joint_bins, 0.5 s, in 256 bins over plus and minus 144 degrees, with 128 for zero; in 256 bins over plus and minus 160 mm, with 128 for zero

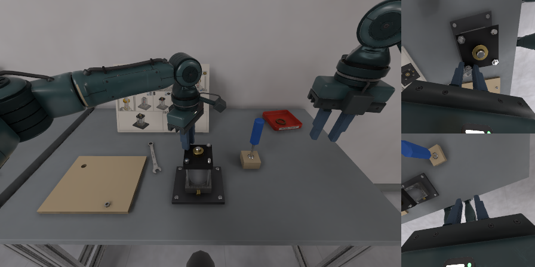R joints 102 58 -80 107 102 -107 -119, 420 -274 256, 0 0 -100, -17 -99 0, 28. L joints 95 16 -90 80 95 -93 128, 501 36 162, 0 0 -100, -90 43 0, 20. Torso joints 355. Base. Head 0 38. Camera 116 0 496, 79 0 -62, 0 -100 0

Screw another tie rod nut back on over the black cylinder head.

128 128 128 128 128 128 128 65 128 128 128 128 128 128 130 0 128 128 128 128 128 128
